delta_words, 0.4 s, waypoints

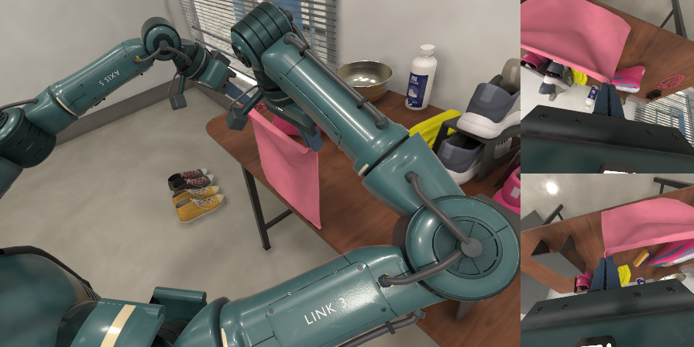R 40 323 426, 28 94 19, -56 0 83, 2. L -90 324 615, 55 80 24, -57 15 81, 2. Camera 579, -11 66 74, 99 16 0

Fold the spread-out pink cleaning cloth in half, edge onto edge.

R right 12 down 5 away 8 ccw 4 close 1 L right 1 down 4 away 1 tipnear 1 ccw 1 close 1
